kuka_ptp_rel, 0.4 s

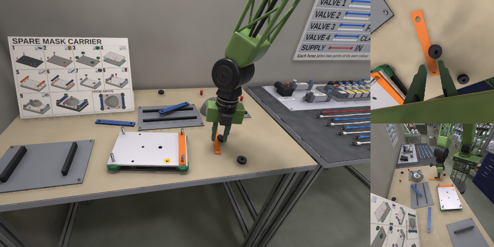R joints 3 38 124 1 19 49, 709 -37 26, 0 0 -100, -80 -59 0, 28. Torso joints 641. Base. Camera 500 435 446, 49 -65 -58, -77 -64 6

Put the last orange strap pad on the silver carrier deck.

PTP_REL {A1 -0.51, A2 0.83, A3 0.53, A4 0.04, A5 -1.36, A6 0.47}
